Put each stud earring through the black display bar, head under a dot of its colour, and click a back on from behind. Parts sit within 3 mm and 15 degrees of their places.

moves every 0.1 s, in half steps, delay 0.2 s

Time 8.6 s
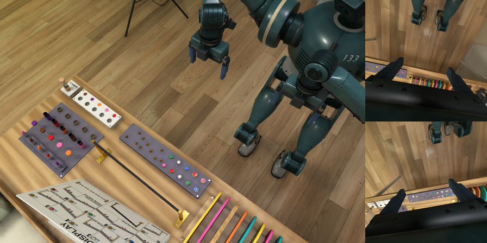C561 R517680399500600500580500440110e521631474 L580685359501600500580500440110e638656318

hold
R500496500 L500496500
R500486500e500486500 L500486500e500486500
R500472500e500472500 L500474500e500472500
R500460500e500460500 L500462500e500462500
R500452500e501456498 L500452500e499456502
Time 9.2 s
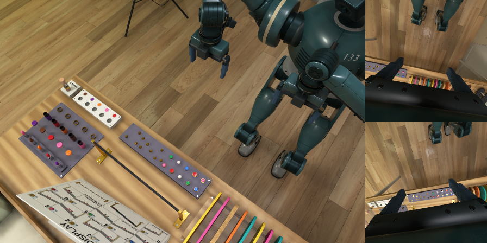C561 R517677399500600500580500440110e521628474 L580682359501600500580500440110e638653318

R500448500e503454500 L500448500e499452502
R500454500e500456500 L500454500e500454500
R500456500e500456500 L500456500e500456500
R500458500e500458500 L500456500e500456500
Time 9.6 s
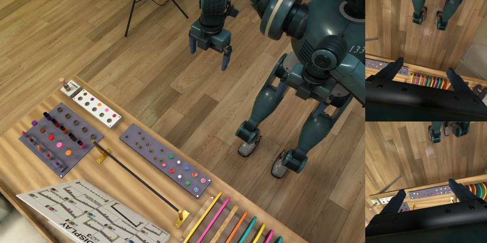C561 R517667399500600500580500440110e521618474 L580672359501600500580500440110e638643319

R500458500e500458500 L500456500e500458500
R500458500e500458500 L500458500e500458500
R500460500e500458500 L500460500e500460500
R500458500e500458500 L500460500e500458500
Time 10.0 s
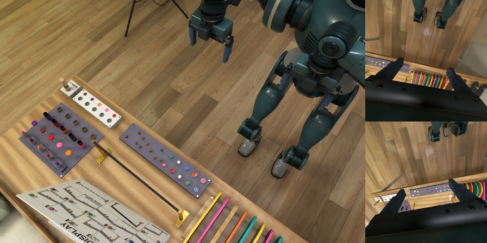C561 R517659399500600500580500440110e521611474 L580664358501600500580500440110e638636319

R500458500e500458500 L500458500e500458500
R500458500e500458500 L500458500e500458500
R500460500e500458500 L500460500e500458500
R500464500e497460500 L500464500e501462498
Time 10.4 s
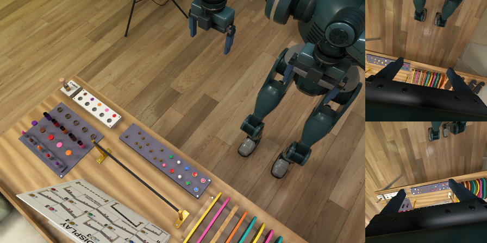C561 R517650399500600500580500440110e521602474 L580655358501600500580500440110e638627319

R500476500e497466500 L500476500e501470496
R500490500 L500490500
hold
hold
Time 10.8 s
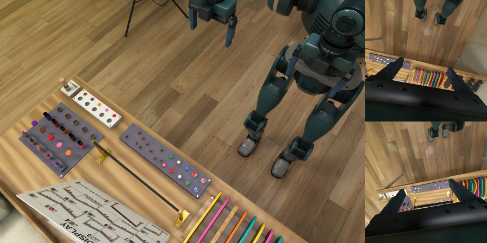C561 R517643399500600500580500440110e521594474 L580648359501600500580500440110e638619318

hold
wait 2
B501499501
B502496503
B504492505
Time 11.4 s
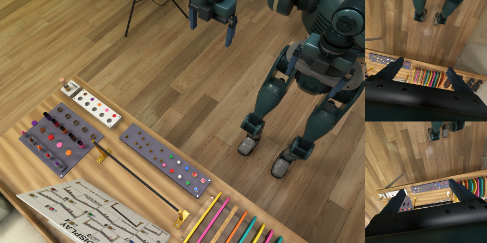C561 R517643399500600500580500440110e521593474 L580648359501600500580500440110e638619318

B505489507
B507486509
B508483511
B510480513
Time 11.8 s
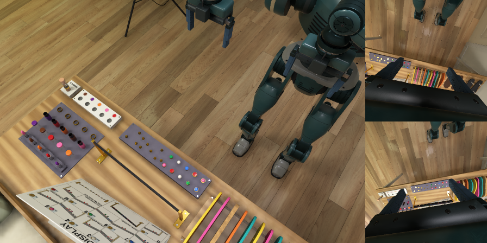C561 R513643398500600500581500442110e515593473 L577648358501600500581500442110e635619319

B511478515
B513475516
B514472518
B515470519
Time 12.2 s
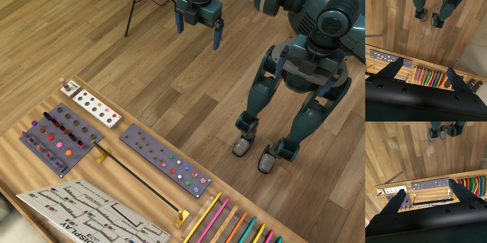C561 R505643395500600500583500445110e503593470 L571648358501600500584500445110e630619321

B516468521
B517467522
B518465524
B519464524
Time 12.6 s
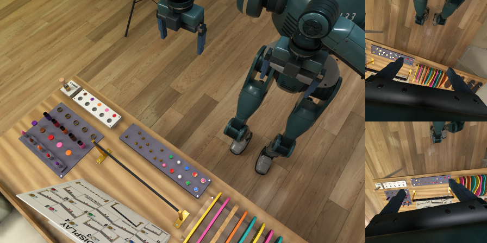C561 R493643390500600500587500450110e486593464 L561648357500600500587500450110e622619324

B520462525
B520461525
B520461526
B520461526
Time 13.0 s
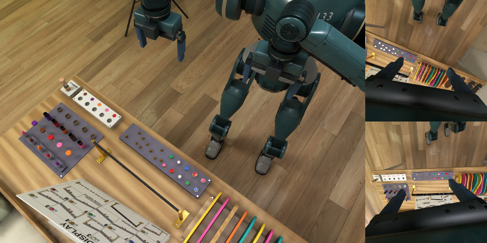C561 R478643382500600500590500456110e466593456 L549648354500600500590500457110e611619326

B520460526
B520460526
B520461526
B520462525
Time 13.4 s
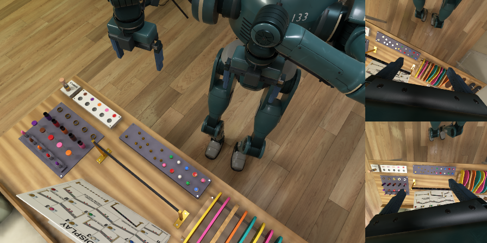C561 R466643374500600500593500463110e451593448 L537648351500600500593500463110e603619327

B519463524
B518464524
B518466523
B517467522
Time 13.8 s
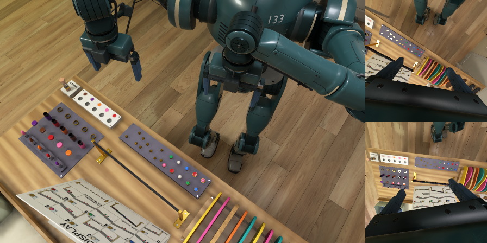C561 R450643364500600500596500470110e427593434 L524648346500600500596500471110e591619328

B516469520
B514471519
B513474517
B512476516
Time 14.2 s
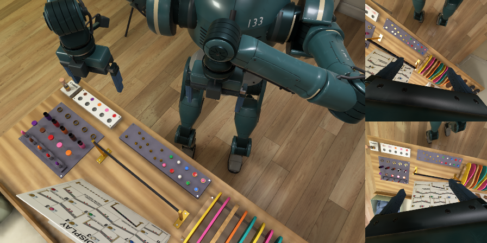C561 R439643354500600500597500477110e412593424 L514648342500600501597500477110e582619328

B511479514
B509482512
B508485510
B506487508
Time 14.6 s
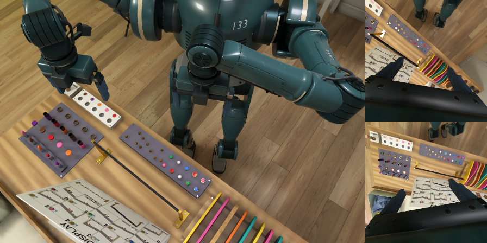C561 R432643347500600500598500481110e403593416 L507648338500600501598500481110e576619328

B504490506
B503494504
hold
hold
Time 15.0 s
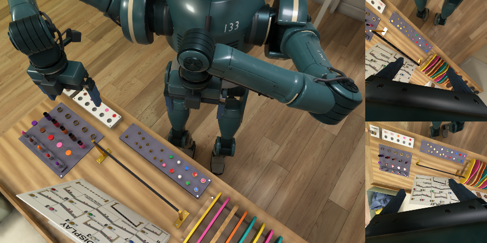C561 R429643344500600500599500483110e399593413 L504648337500600501599500483110e574619327

hold
hold
hold
hold
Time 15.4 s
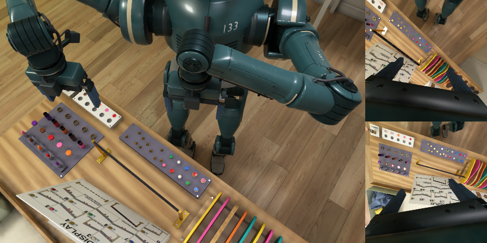C561 R429643344500600500599500483110e398593413 L504648337500600501599500484110e573619327

hold
R532514518505496478460 L470502530518494512460e500490503
R565532538508494452460 L436502562539486525460e496486505
R584546549509496430460 L411492582560476531460e484510497
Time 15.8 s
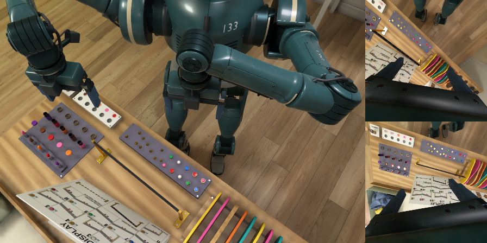C561 R431644345506600501599495484107e397595413 L502649339497600505599504485109e573618327

R590554551509500417460 L399478591573468534460
R580574532504516413460 L397460584580462532460
R562592510501534418460 L403446568581458528460
R545610493502550432460 L409434544580456522460
